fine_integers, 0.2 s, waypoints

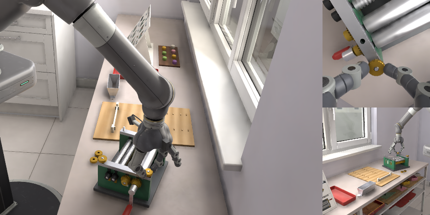R 662 84 147, 1 0 -100, 37 93 0, 22, tips 0 -23 175, 30 94 176, 0 22 178, -30 99 175. Base. Camera 961 -597 858, -32 78 -54, 89 44 10
66245,8350,14708,5854,30813,23,2161,0,-2333,17525,3034,9401,17593,0,2158,17754,-3034,9885,17522,0,0,0

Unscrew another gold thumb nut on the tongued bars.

66148,8335,14793,-1094,31431,-13,700,0,-621,16878,3034,9406,17588,0,-574,16581,-3034,9872,17530,-2,2,1
